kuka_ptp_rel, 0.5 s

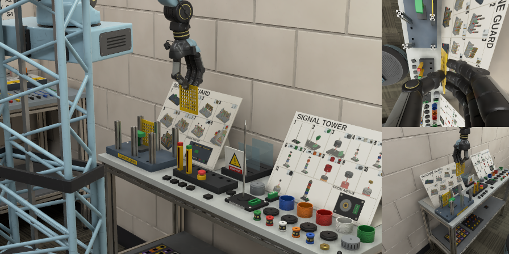R joints -24 59 -25 94 39 26 -2, 805 57 329, 16 -6 -99, 92 -36 17, 0, tips 0 -12 175, 30 9 178, 0 10 177, -30 9 178. Torso joints 850. Camera -1179 -1018 802, 85 45 -28, 47 -88 0

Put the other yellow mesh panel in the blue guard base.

PTP_REL {A1 -7.17, A2 4.80, A3 -1.85, A4 -5.43, A5 0.97, A6 2.55, A7 7.78}
SET_torso({t1 1.0})
